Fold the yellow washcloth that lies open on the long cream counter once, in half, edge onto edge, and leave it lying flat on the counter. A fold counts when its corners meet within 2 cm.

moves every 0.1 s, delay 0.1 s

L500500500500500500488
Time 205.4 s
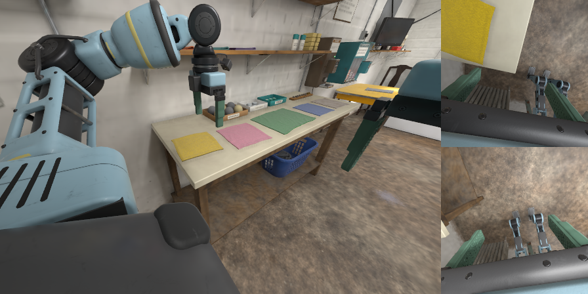C533 R552531272500600500557500418110e578498203 L490541352500600500556500417110e418505334

L496503508500500499500
L490508520501501497478
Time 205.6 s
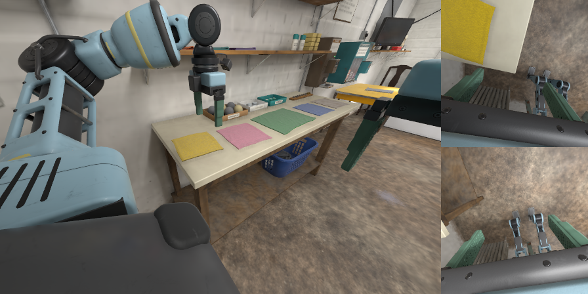C533 R552531272500600500557500418110e578498203 L490541352500600500556500417098e418505334

L483513532502501495500
L480515539502501493478
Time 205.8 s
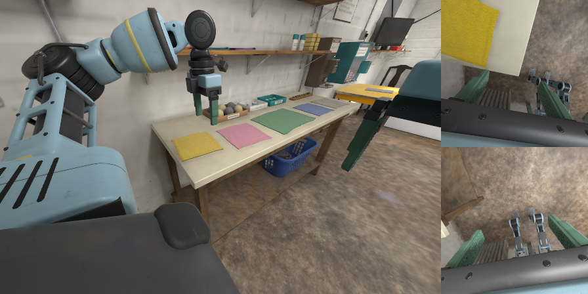C533 R552531272500600500557500418110e578498203 L487543357503600501556499417079e416509334

L478517541502501493500
L478518542503501494479
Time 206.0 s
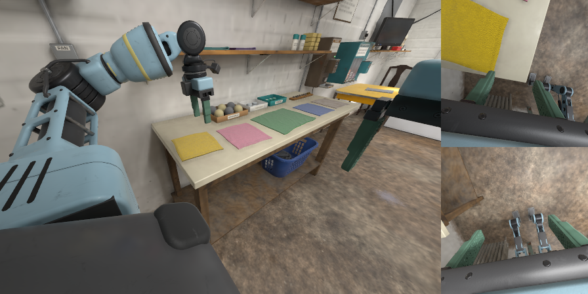C533 R552531272500600500557500418110e578498203 L483547366508600502555497417062e413516336

L478520542503501494500
L479521542503502493479
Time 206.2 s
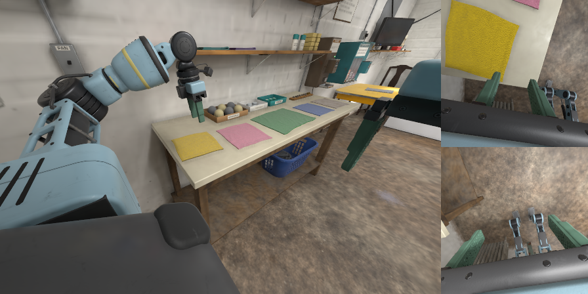C533 R552531272500600500557500418110e578498203 L479551375513599504554496416044e410524337

L479522541503502493500
L479522541503501493494
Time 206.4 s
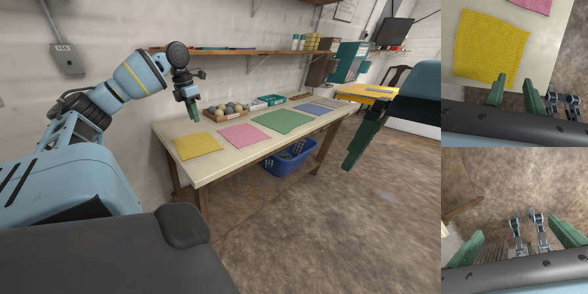C533 R552531272500600500557500418110e578498203 L474555384519598505552494415027e409532338

L480523540503501494500
L480525540503501494500
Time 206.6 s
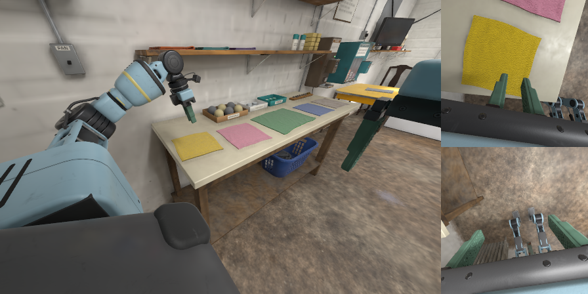C533 R552531272500600500557500418110e578498203 L470560392524597506551493415024e409539339

L480526539503501493500
L481528538503501493500
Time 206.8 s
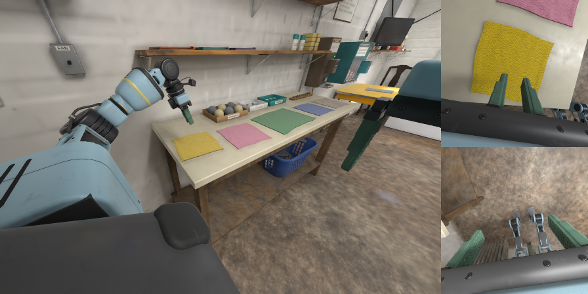C533 R552531272500600500557500418110e578498203 L466566401528596507550492414024e409543339

L482529535503501494500
L484528532503501494500
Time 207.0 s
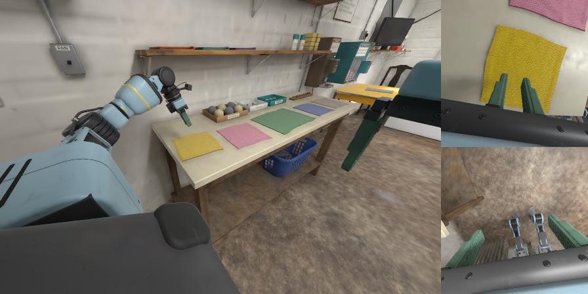C533 R552531272500600500557500418110e578498203 L462572408533594508549490413024e409546339

L487526529503501494500
L488522525503501495500
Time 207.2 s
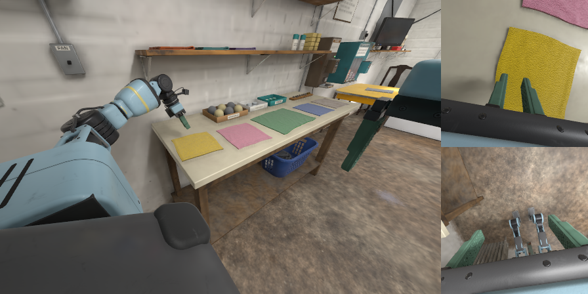C533 R552531272500600500557500418110e578498203 L459578414538592509547489413024e409544339

L491515519503500497500
L497507510
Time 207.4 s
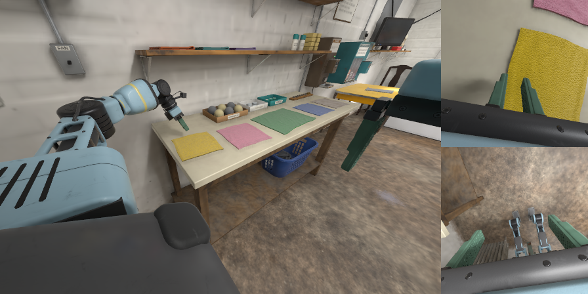C533 R552531272500600500557500418110e578498203 L456583419541591510546489412024e410536340

L500501504
hold
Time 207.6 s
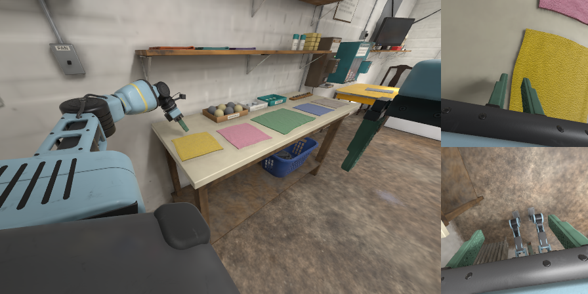C533 R552531272500600500557500418110e578498203 L455584420541590511547490412024e412535340

hold
L501502501500500499500
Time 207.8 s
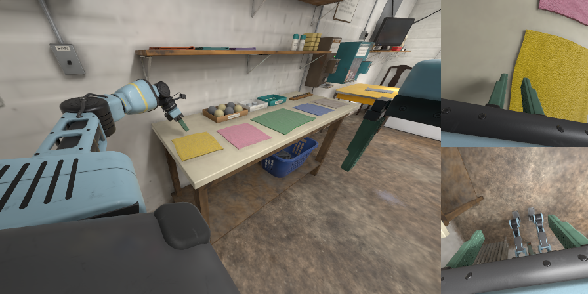C533 R552531272500600500557500418110e578498203 L456584421541590511547490412024e412534340

L504508501
L506512501500501500500
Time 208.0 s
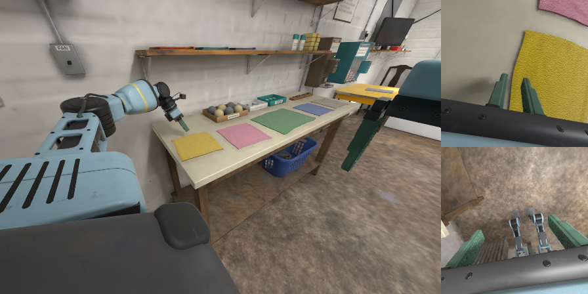C533 R552531272500600500557500418110e578498203 L456585421542590511547489412024e412534340

L506512501
L505510501
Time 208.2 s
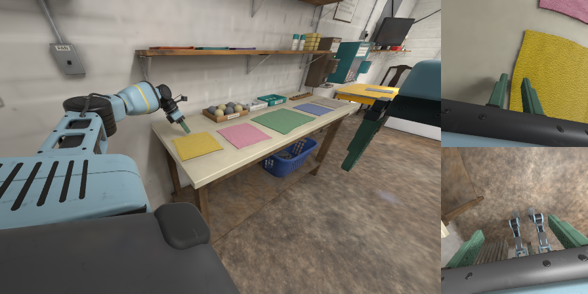C533 R552531272500600500557500418110e578498203 L457588421542590511546489412024e413534341

L504508501
L503506501
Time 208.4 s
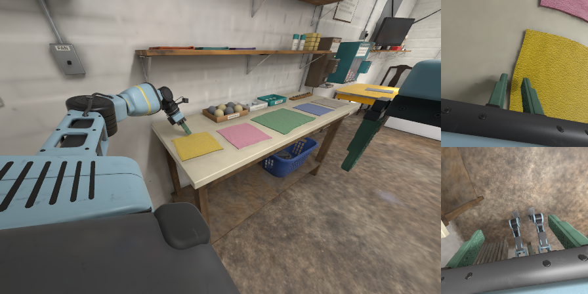C533 R552531272500600500557500418110e578498203 L458590421542590511546489412024e414534341

L502504501
L501503501
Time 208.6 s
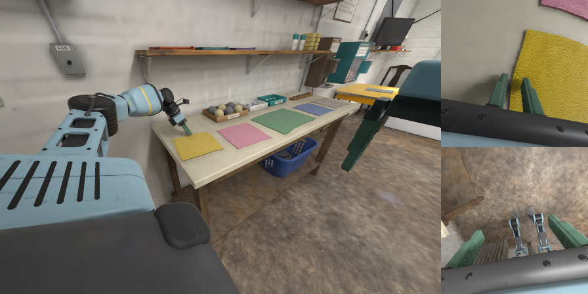C533 R552531272500600500557500418110e578498203 L459591421542590511546489412024e415534341

L501503500
L501503500
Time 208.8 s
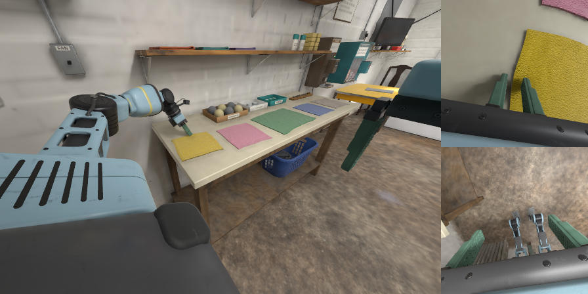C533 R552531272500600500557500418110e578498203 L459591422542590511546489412024e415534342

L501503500
L501503501
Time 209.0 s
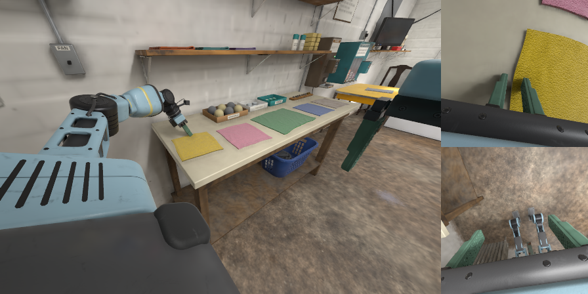C533 R552531272500600500557500418110e578498203 L459592421542590511546489412024e415534342

L502503501
hold
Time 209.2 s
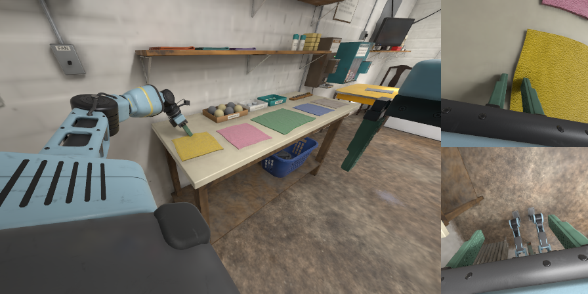C533 R552531272500600500557500418110e578498203 L459592422542590511546489412024e416534342

hold
L501503500
hold
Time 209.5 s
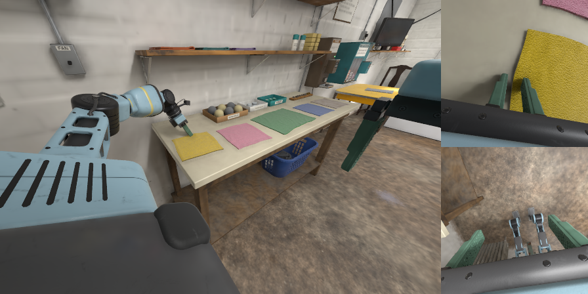C533 R552531272500600500557500418110e578498203 L459592422542590511546490412024e416533342

hold
L501503499500501499492
L502503498500502499485
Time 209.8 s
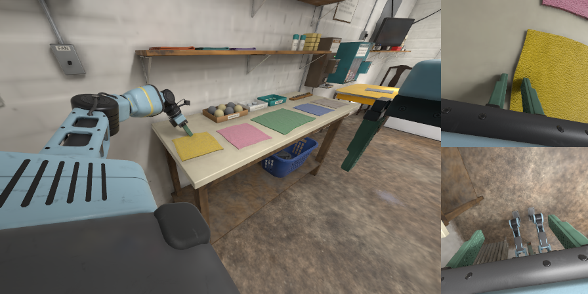C533 R552531272500600500557500418110e578498203 L460592422542590511546490412024e416533342

L502503497
L501503497500500500495
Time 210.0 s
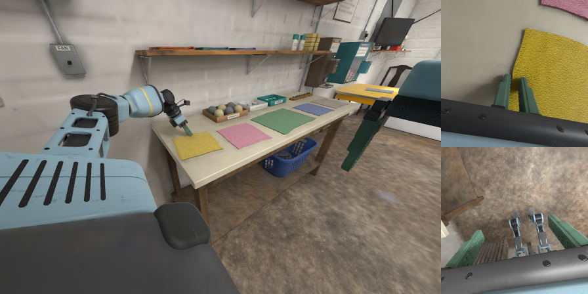C533 R552531272500600500557500418110e578498203 L460592421543590511545489411009e415534342

L501503496499500500495
L501503497
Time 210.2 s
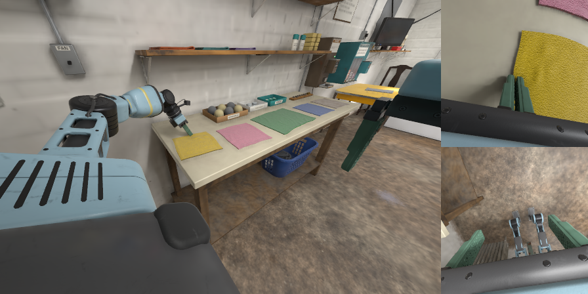C533 R552531272500600500557500418110e578498203 L460592421543590511545490411002e414534342

L501502497
L500501497500500501500
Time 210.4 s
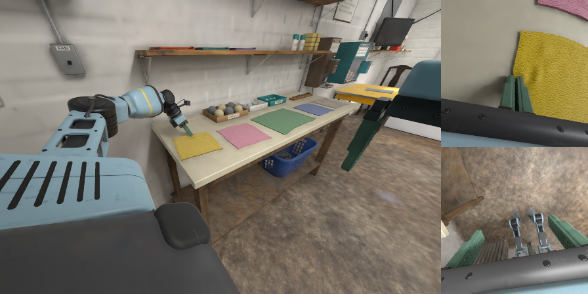C533 R552531272500600500557500418110e578498203 L461592420543590511545489411002e414535341

L499498497503500502500
L500494496506500503500
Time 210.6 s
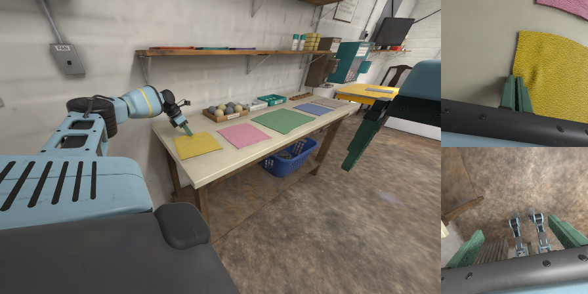C533 R552531272500600500557500418110e578498203 L461592420543590511545489411002e413535341

L503491496507500504500
L506488494510500506500
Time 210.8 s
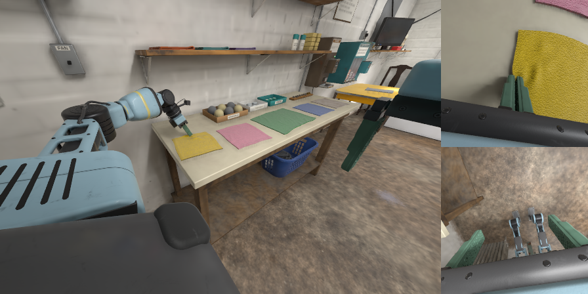C533 R552531272500600500557500418110e578498203 L460591419541590514545494411002e410542339

L505485490512500507500
L507484484514499507500
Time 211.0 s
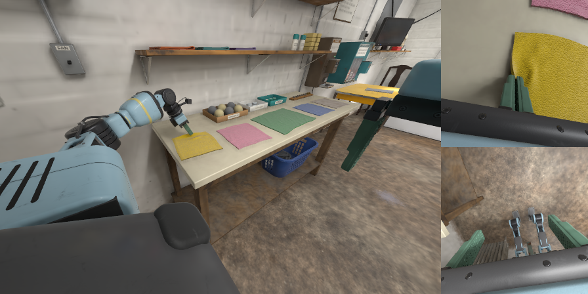C533 R552531272500600500557500418110e578498203 L462588418538590520544502410002e409552338

L510486478514499508500
L513491472514500508500
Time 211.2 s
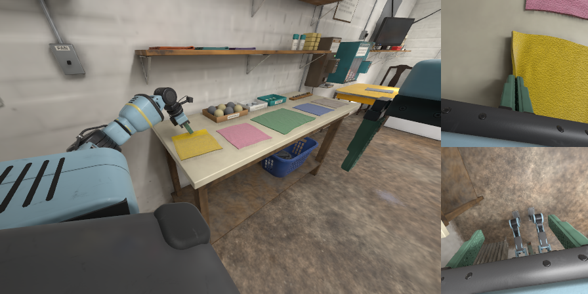C533 R552531272500600500557500418110e578498203 L463585415533590530544513411002e407559336

L516495469514500508500
L512498476511500505500
